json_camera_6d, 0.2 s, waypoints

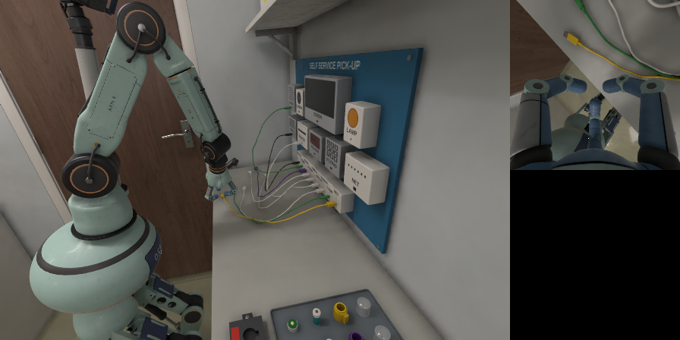R -137 96 925, -5 68 73, 36 70 -62, 27, tips 0 -22 132, 18 10 133, -18 11 133. Base. Camera 539, -9 -90 -42
{"arm": {"position": [-0.137, 0.096, 0.925], "rotation": [0.931, -0.231, 0.283, 0.361, 0.695, -0.621], "gripper": 0.027, "thumb": [0.000, -0.022, 0.132], "index": [0.018, 0.010, 0.133], "middle": [-0.018, 0.011, 0.133]}, "base": [0.000, 0.000, 0.000]}

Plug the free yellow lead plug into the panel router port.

{"arm": {"position": [-0.137, 0.096, 0.925], "rotation": [0.931, -0.231, 0.283, 0.361, 0.695, -0.621], "gripper": 0.026, "thumb": [0.000, -0.021, 0.132], "index": [0.018, 0.010, 0.133], "middle": [-0.018, 0.010, 0.133]}, "base": [0.000, 0.030, 0.000]}
